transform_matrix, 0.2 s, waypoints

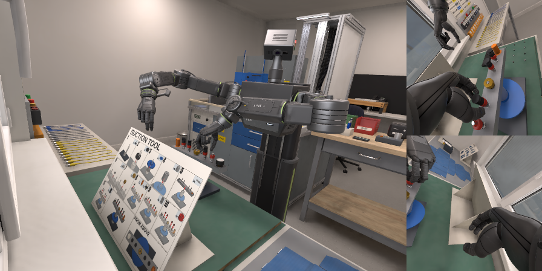R 588 -210 1062, 0 0 -100, 57 82 0, 26, tips 13 20 105, 20 59 106, 5 59 105, -8 34 55, -18 32 50. L 439 -27 1002, 0 -2 -100, -73 68 -1, 26, tips 13 -20 104, 20 -60 105, 5 -59 105, -8 -33 52, -18 -33 47. Base. Camera 998 533 1273, -66 -70 -27, -74 67 8
right matrix: -0.820 0.573 -0.003 0.588 0.573 0.820 -0.002 -0.210 0.001 -0.003 -1.000 1.062; gripper: 0.026; thumb: 0.013 0.020 0.105; index: 0.020 0.059 0.106; middle: 0.005 0.059 0.105; ring: -0.008 0.034 0.055; little: -0.018 0.032 0.050
left matrix: -0.684 -0.729 -0.003 0.439 -0.729 0.684 -0.023 -0.027 0.019 -0.013 -1.000 1.002; gripper: 0.026; thumb: 0.013 -0.020 0.104; index: 0.020 -0.060 0.105; middle: 0.005 -0.059 0.105; ring: -0.008 -0.033 0.052; little: -0.018 -0.033 0.047
base: 0.000 0.000 0.000

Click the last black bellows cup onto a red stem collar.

left matrix: -0.684 -0.729 -0.003 0.439 -0.729 0.684 -0.023 -0.028 0.019 -0.013 -1.000 1.002; index: 0.020 -0.058 0.105; ring: -0.008 -0.034 0.055; little: -0.018 -0.032 0.050
